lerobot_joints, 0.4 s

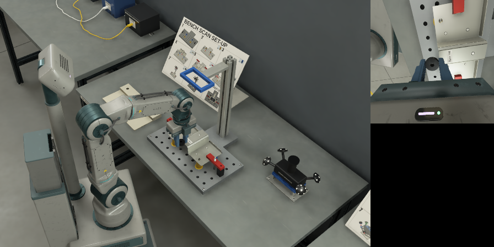R joints -26 -8 -9 117 -1 72 -90, 374 91 124, 0 1 -100, 95 31 0, 28. Torso joints 270. Base. Camera 4 -1141 1504, 21 68 -70, 96 -28 2
{"j1.pos": -26.1, "j2.pos": -8.3, "j3.pos": -9.0, "j4.pos": 116.6, "j5.pos": -1.0, "j6.pos": 71.6, "j7.pos": -90.4, "grip.pos": 26, "t1.pos": 270.2, "forward.pos": 0.0, "left.pos": 0.0, "turn_left.pos": 0.0}

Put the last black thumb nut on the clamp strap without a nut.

{"j1.pos": -21.1, "j2.pos": 0.8, "j3.pos": -19.2, "j4.pos": 107.6, "j5.pos": 0.1, "j6.pos": 71.5, "j7.pos": -130.8, "grip.pos": 17, "t1.pos": 270.2, "forward.pos": 0.0, "left.pos": 0.0, "turn_left.pos": 0.0}
